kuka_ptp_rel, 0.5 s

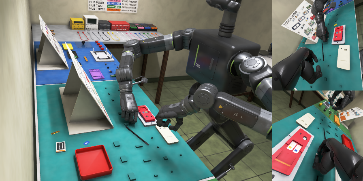R joints 71 31 -86 95 88 -51 -30, 432 -3 -2, 0 0 -100, 4 100 0, 8, tips 17 30 106, 18 64 108, 6 44 74, -10 40 66, -21 39 60. L joints 53 72 -52 129 80 -60 2, 379 216 108, 0 -1 -100, -65 76 0, 4, tips 17 -33 107, 18 -61 108, 6 -43 74, -10 -40 66, -21 -39 59. Torso joints 279. Base. Camera 815 792 634, -39 -79 -47, -92 38 12

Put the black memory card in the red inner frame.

R: PTP_REL {A1 -0.31, A2 -0.07, A3 -0.05, A4 -0.20, A5 -0.17, A6 0.19, A7 -0.18}
R: SET_index({index_x -0.9, index_y -0.3, index_z 0.7})
